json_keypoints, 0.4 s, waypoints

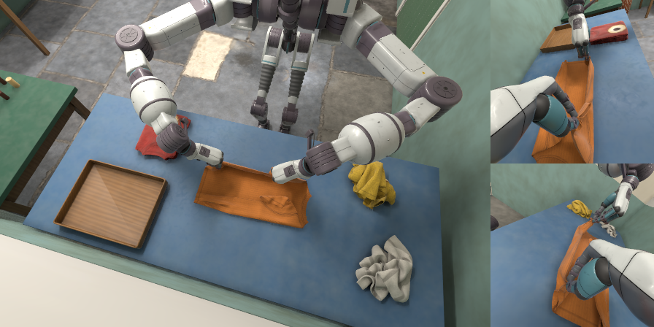R 727 -163 73, -1 0 -100, -2 100 0, 0, tips 23 49 152, 27 66 154, 9 56 79. L 722 138 139, -26 9 -96, -51 83 21, 0, tips 23 -49 152, 28 -67 154, 9 -56 79. Base. Camera 1092 94 1053, -38 -12 -92, -26 96 -2
{"right": {"points": [727.9, -162.9, 193.3, 727.3, -172.7, 73.3, 726.9, -152.7, 73.3], "thumb": [22.6, 49.3, 152.2], "index": [27.4, 66.4, 154.2], "middle": [8.8, 55.9, 78.5]}, "left": {"points": [753.2, 127.2, 254.3, 716.8, 146.0, 141.1, 727.0, 129.4, 136.8], "thumb": [23.3, -48.9, 151.9], "index": [28.1, -66.8, 153.8], "middle": [8.8, -55.9, 78.7]}, "base": [0.0, 0.0, 0.000]}

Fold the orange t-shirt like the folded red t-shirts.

{"right": {"points": [780.1, -160.5, 185.2, 756.4, -171.5, 67.6, 756.0, -151.5, 67.5], "thumb": [24.4, 70.6, 143.4], "index": [28.4, 46.0, 145.0], "middle": [8.8, 55.1, 79.3]}, "left": {"points": [826.3, 131.7, 236.2, 776.8, 150.1, 127.9, 786.4, 133.4, 122.5], "thumb": [24.4, -69.3, 144.0], "index": [28.4, -47.1, 144.7], "middle": [8.8, -55.9, 78.9]}, "base": [0.1, 0.2, 0.000]}
